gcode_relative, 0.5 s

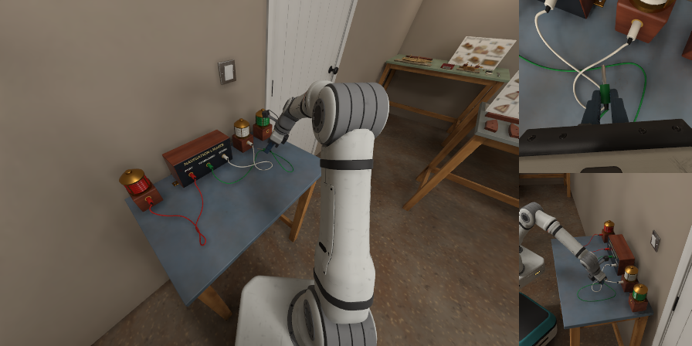R 653 163 77, 9 41 -91, 97 -23 -1, 14. Base. Camera 5 156 564, 71 5 -70, 7 -100 0

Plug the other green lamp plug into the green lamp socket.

G91 G1 X111.6 Y-47.6 Z-11.8 A-0.1 B-0.1 C-21.6 S0.0
